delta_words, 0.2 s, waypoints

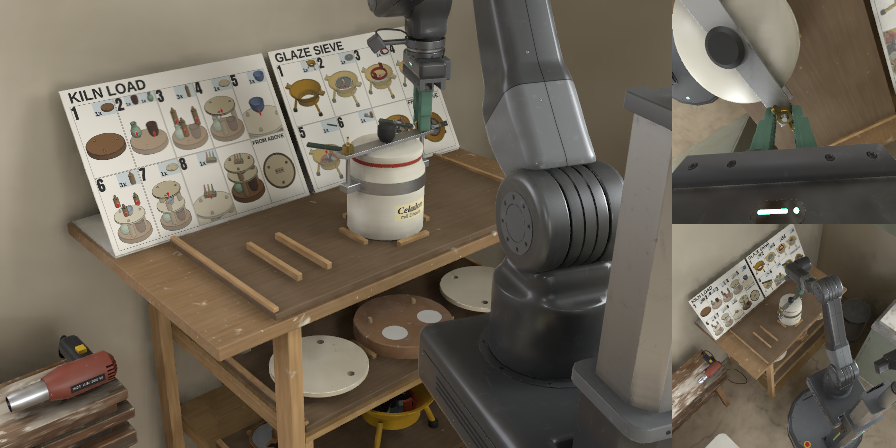R 149 460 1406, 0 100 1, -19 -1 98, 19. Base. Camera 1473, 0 43 90, 100 1 0

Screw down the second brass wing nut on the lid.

R right 1 down 1 near 2 tipnear 1 cw 1 open 19 B500500500
